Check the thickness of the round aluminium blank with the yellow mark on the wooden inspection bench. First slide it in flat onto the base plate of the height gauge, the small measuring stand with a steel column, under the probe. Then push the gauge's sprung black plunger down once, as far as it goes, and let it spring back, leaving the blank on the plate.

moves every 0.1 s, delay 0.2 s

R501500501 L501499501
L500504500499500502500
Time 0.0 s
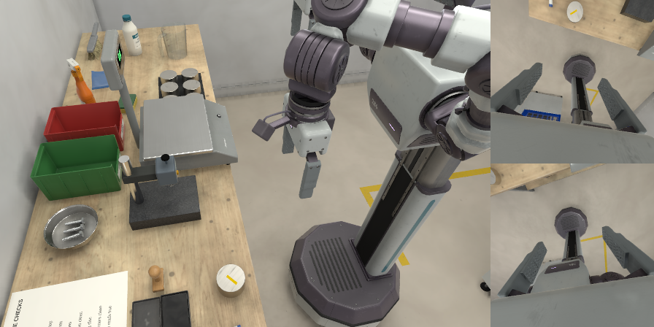C547 R538604452501600499480501598104e567540507 L528620356499600501478499598104e588550346

L498512499499500504500e503505489
L494526497498500508500e506513477
R502499500 L490538494498500512500e506521467
L487549493497500516500e505529461
L485553493497500518500e501534461
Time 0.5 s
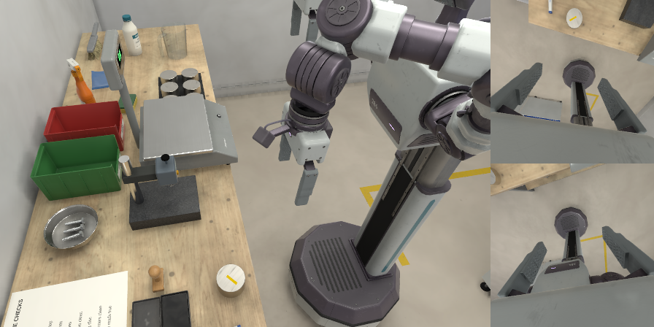C547 R538604453501600499480501598104e567540507 L525627355492600499478500598104e589552342

L485555494497500519500e497539463
L484555495497500519500e492546465
L484554495496500519500e490548470
L485553494496500519500e488552473
L486552494496500519500
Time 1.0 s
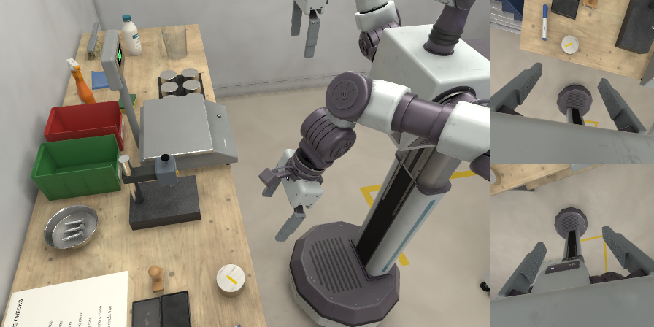C547 R538604452501600499480501598104e567540507 L517654352464593493478499598104e589569324

L486552494497500519500
L485552494496501519500e492558482
L484552494496501519500e498567481
L486549493496500518500e507569482
L488545493497500517500e517565483
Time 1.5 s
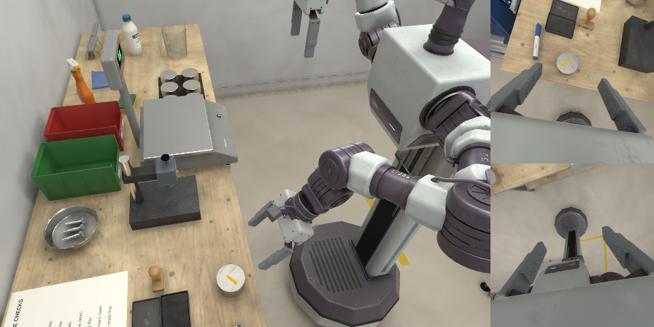C547 R538604452501600499480501598104e567540507 L509680349437577488480498598104e584593313

L491536493497500515500e524560486
Re499501498 L495526494497500511500e522549490
L497514496498500507500e515531495
L499505499e508515498
Le503506500
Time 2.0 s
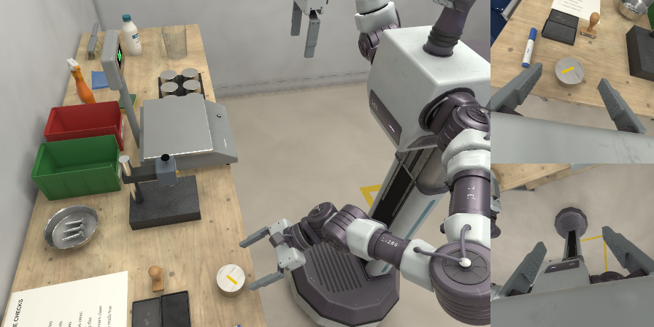C547 R538604452501600499480501598104e568540507 L503698345421560485479498598104e590623306

hold
hold
hold
hold
hold
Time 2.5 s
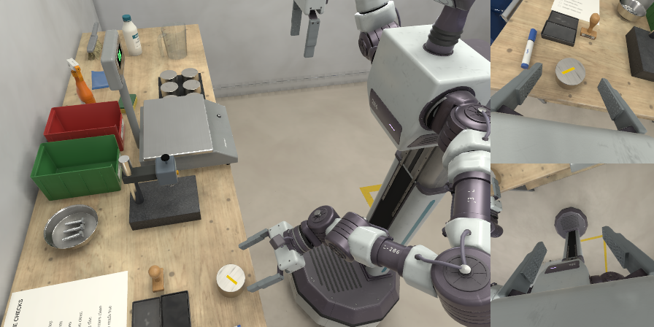C547 R538604452501600499480501598104e567540507 L503699345420559485480498598104e593626305

L501498502
hold
L501498502
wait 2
L496506500
L490513499
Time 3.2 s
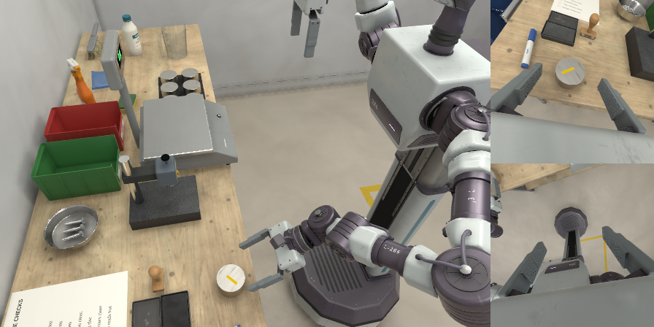C547 R538604452501600499480501598104e567540507 L503699345420559485480498598104e593626305

L483523498
L479528498
L480528498499500500500e480515512
L484523498e482512511
L488516498e487509509
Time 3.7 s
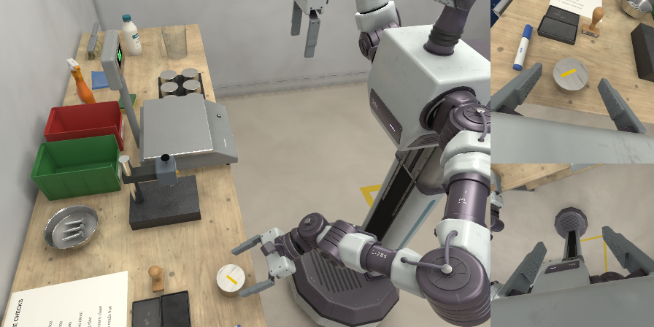C547 R538604452501600499480501598104e567540507 L497707344420559485480498598104e588631308

L492513498e490508507
L495506499
hold
hold
L500499501500500500460
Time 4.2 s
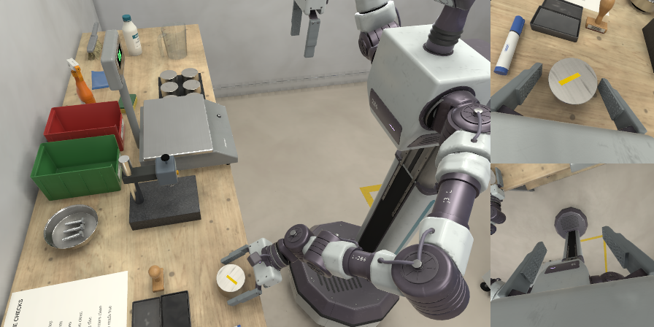C547 R538604452501600499480501598104e567540507 L491716342420558484480499598104e582635312

L501499501500500500460
L501499502500500500460
L501499501500500500460
L501499501500500500460
L501499501500500500460
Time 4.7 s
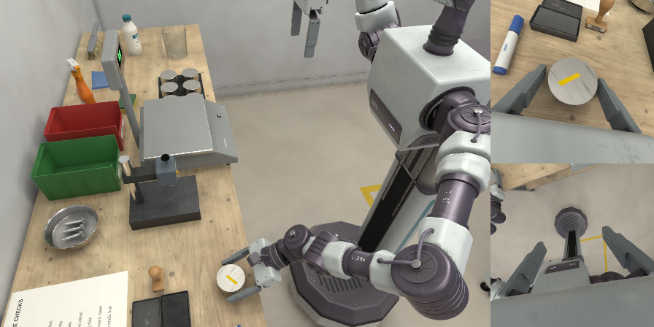C547 R538604452501600499480501598104e567540507 L491716343420559484480498598085e582635312

L501499501500500501490
L501499501500500501490
L501498501500500500490
L501492501
L502484501
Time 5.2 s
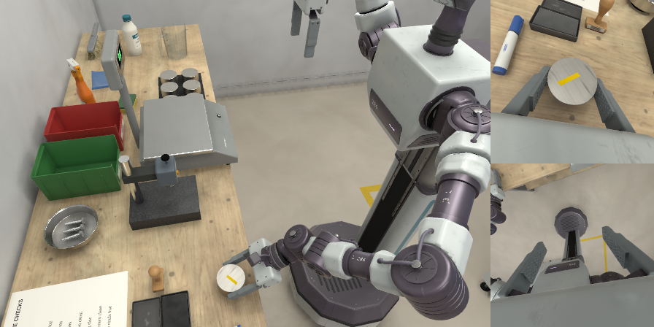C547 R538604452501600499480501598104e567540507 L491716343420558485480498598075e582635312

L501472502
L501466502
L500467502e501483498
L500474502e499486500
L500485501
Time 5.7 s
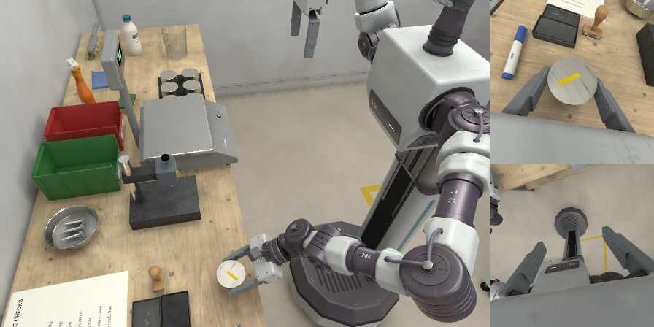C547 R538604452501600499480501598104e567540507 L491709343421559485480498598075e585631310

hold
hold
hold
hold
L498497510
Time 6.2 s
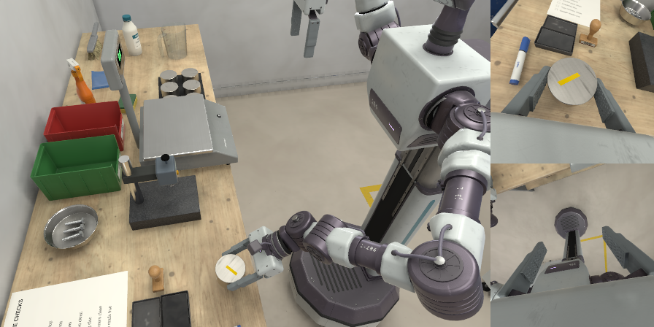C547 R538604452501600499480501598104e567540507 L491702343421559485480498598075e585627309

L494498520
L488498534
L483498544e461505526
L481498552e455506533
L481498554e456509538
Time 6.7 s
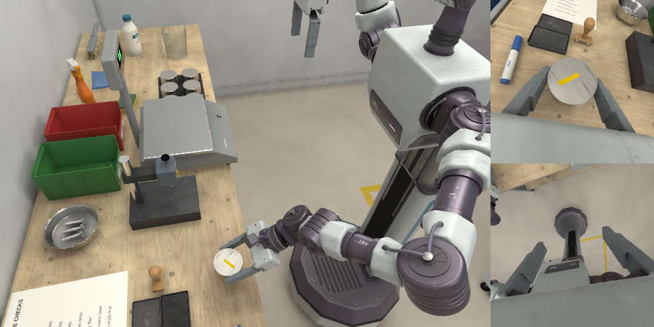C547 R538604452501600499480501598104e567540507 L488702349420559484480498598075e579629312

L482498553e459512540
L481497552e462513542
L481497552e465514545
L482498552e469514547
L482499553e472513549
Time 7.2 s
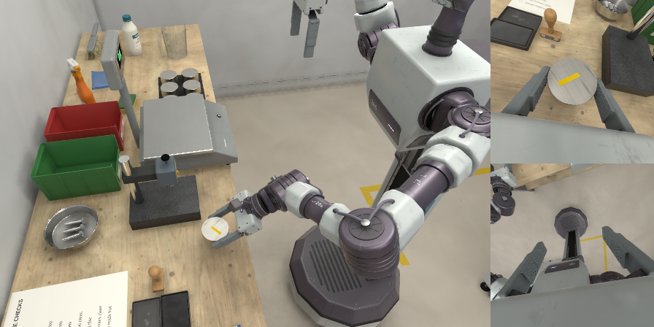C547 R538604452501600499480501598104e568540507 L478703374420559485480498598075e559633330

L481499552e476511549
L480499550e479508549
L479498547500500501500e482504548
L476498537e485499541
L472497526e489494534
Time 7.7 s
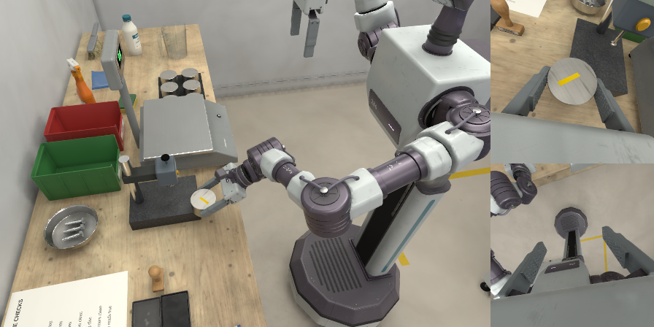C547 R538604452501600499480501598104e567540507 L467703399421559484480499598075e546639354

L469498510e492492524
L468498501e494492519
L470499494e496495515
L473498493e497496514
L482498494
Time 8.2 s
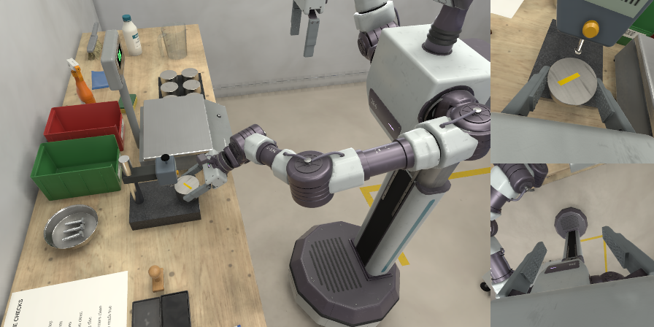C547 R538604453501600499480501598104e567540507 L453704411421559484479499598075e540638370

L491499497
L497499498
L500499498
hold
hold
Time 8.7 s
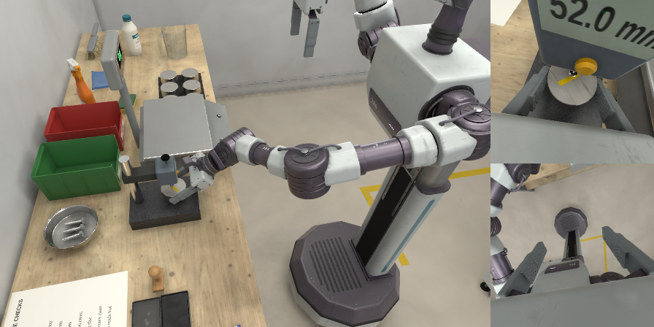C547 R538604453501600499480501598104e567539508 L444705409420558484479498598075e539637374

L501498499
hold
hold
L502498500
L502498500
hold
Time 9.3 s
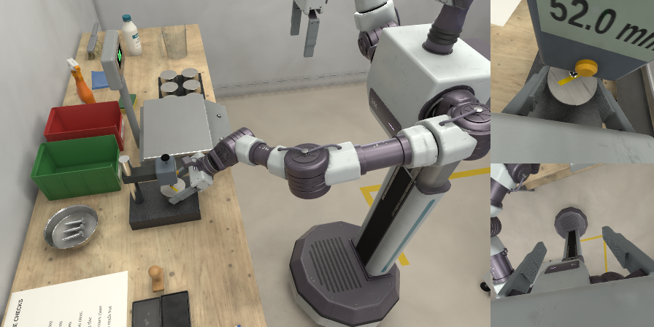C547 R538604453501600499480501598104e567539507 L444705409420558484480498598075e539637374

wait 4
L502499499500500500529
hold
hold
L501499500
L501499500
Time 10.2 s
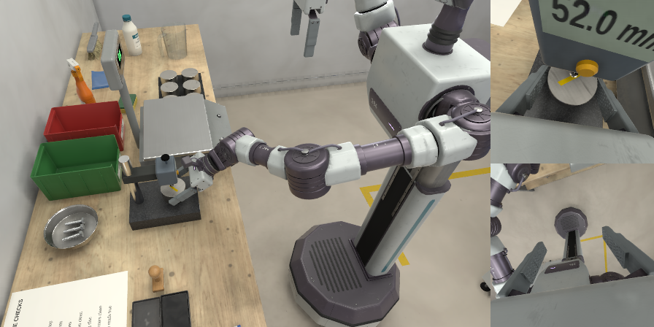C547 R538604453501600499480501598104e567539508 L444705409420558484480499598086e539637374

hold
L504497500
L510493501
L518486502
L526476504
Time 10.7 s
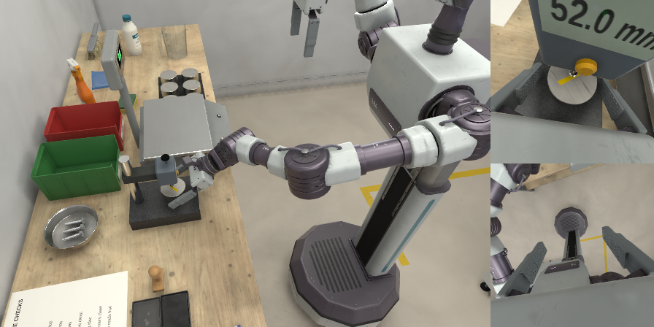C547 R538604453501600499480501598104e567539507 L445704409420558484480499598104e539637374

L529466505500500500460e501490487
L527456505500500500460e499487492
L519450503500500500460e498483498
L508446500500499500460e496479503
L499445498499499500460e496473506
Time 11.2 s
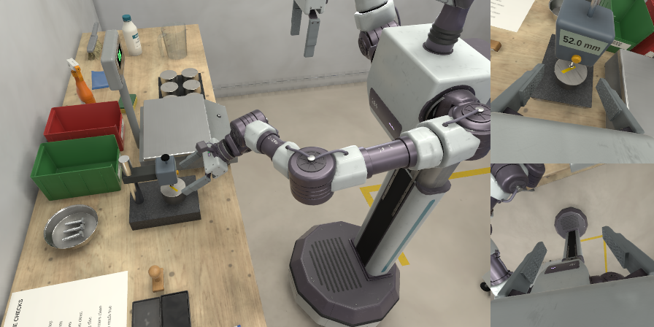C547 R538604453501600499480501598104e567539508 L456690412420558485480498598092e540633368

L495446498499499500460e496470508
L490451498500499500460
L482463496500500499460
L474476494500500500460
L470490493500500500460
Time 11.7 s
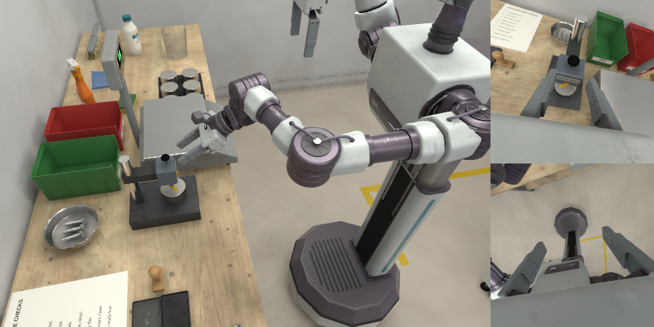C547 R538604453501600499480501598104e566539508 L454665411420558484480498598048e538621369

L473500494500500501466
L482506496
L492507498
L499504499
hold
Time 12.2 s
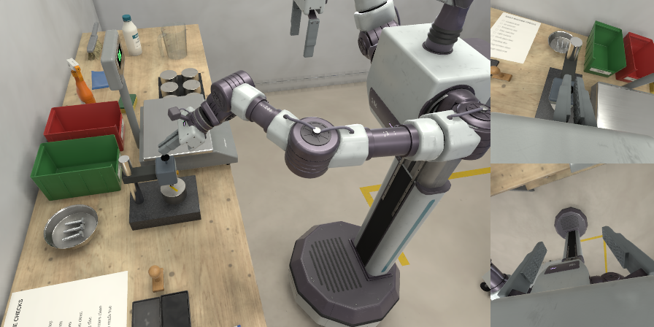C547 R538604453501600499480501598104e566539508 L441663409420558484480499598003e538617372

L503499499500500500500
L502500499
hold
L502504500
L503508499
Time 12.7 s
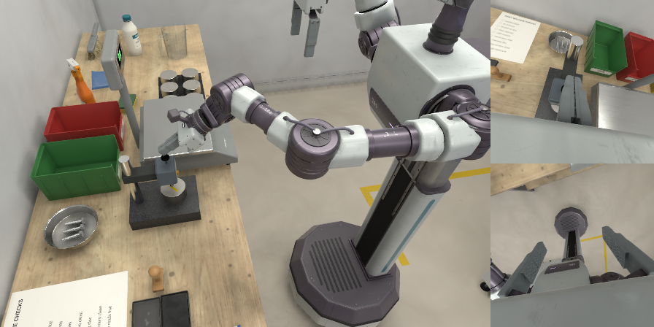C547 R538604453501600499480501598104e567539508 L441663408420558484480499598000e538618372

L504511498
L503511498
L502510499
L501508500
L501505500
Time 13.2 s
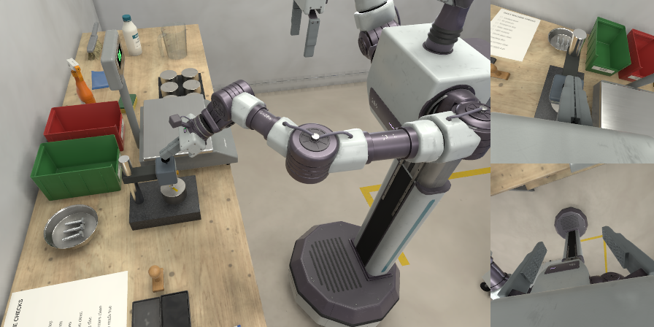C547 R538604453501600499480501598104e566539508 L442668408420558484480499598000e538620371

hold
hold
hold
L501495500e499493503
L502486500
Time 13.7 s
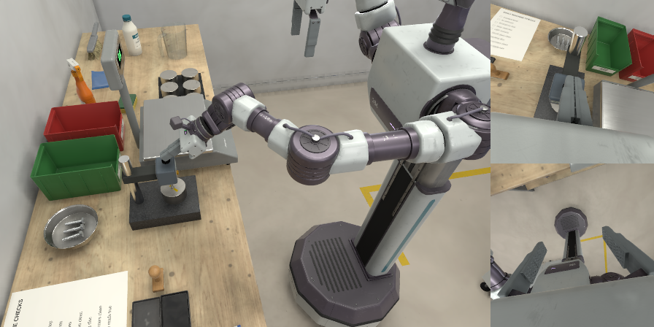C547 R538604453501600499480501598104e566539508 L442669408420557484479498598000e538622371

L505475501
L509473502
L508479502e500502502
L505490501e500519502
Le500531502
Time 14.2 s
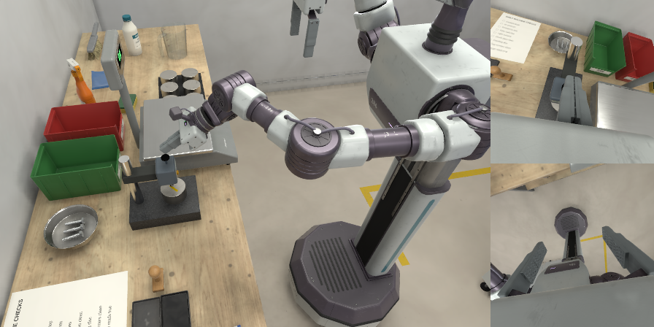C547 R538604453501600499480501598104e566539508 L443660409420558484480499598000e538617371

Le501532502
Le503533503
Le504532504
Le504531505
Le505530505
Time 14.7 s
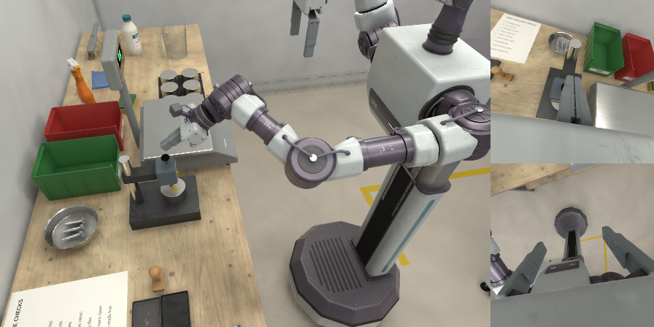C547 R538604453501600499480501598104e567539507 L443659409420559484480499598000e538629372

Le506528505
Le506526505
Le506524505
Le506521505
Le506518504
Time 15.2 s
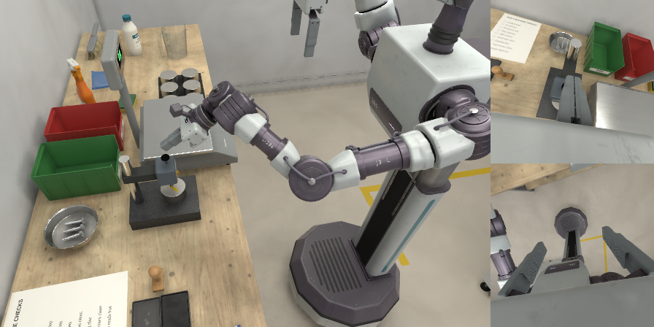C547 R538604453501600499480501598104e567539508 L444660409421559484480499598000e541644376

Le506517504
Le506515504
Le505512504
L504499500500500501540e505511504
L520493503500500501540e508516503
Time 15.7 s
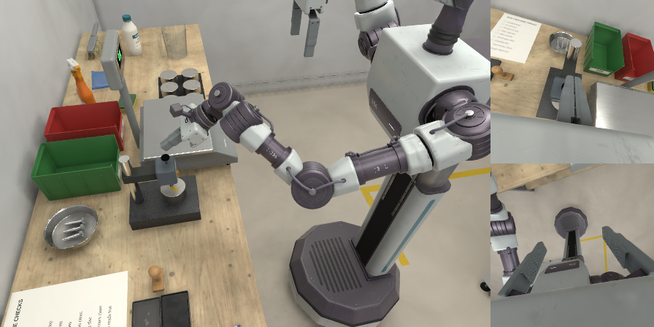C547 R538604453501600499480501598104e567540507 L444659409421559484480498598000e544654379

L539487506500500500540
L551483510500500500540
L551484510499500500540
L541487508499499500540
L527491504500499500540
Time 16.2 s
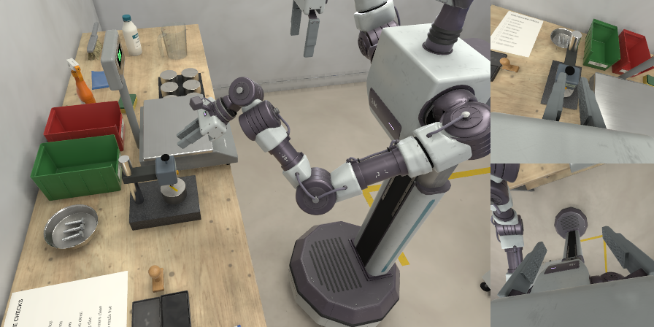C547 R538604453501600499480501598104e567539508 L458655412420559485480498598027e549663381

L514495501500499500540
L505498500500500500540
L502499499500500500540
L501499499500500500537
hold
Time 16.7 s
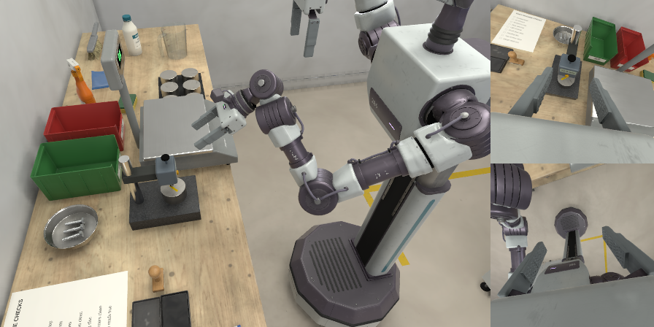C547 R538604453501600499480501598104e566539507 L467652413420558485480498598072e551668384

hold
hold
hold
hold
hold
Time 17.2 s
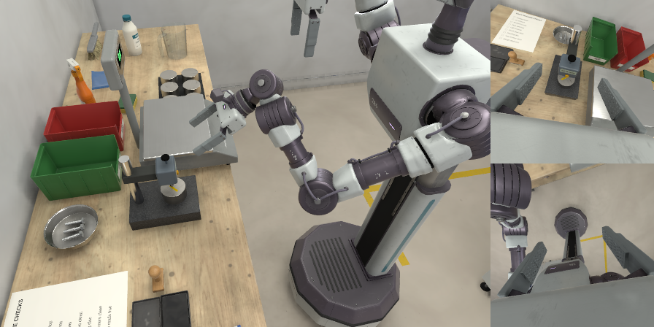C547 R538604453501600499480501598104e567539508 L468652413420558485480498598104e551668384

hold
hold
L502499500
hold
hold
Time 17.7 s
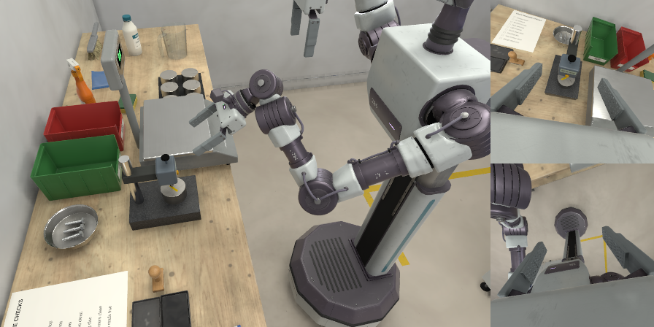C547 R538604453501600499480501598104e566539508 L468652413420558485480498598104e551668384

hold
hold
hold
hold
hold
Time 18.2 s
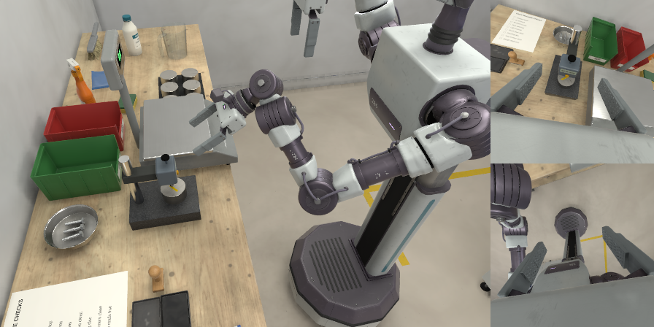C547 R538604453501600499480501598104e566539508 L468652413420558485480498598104e551668384

done
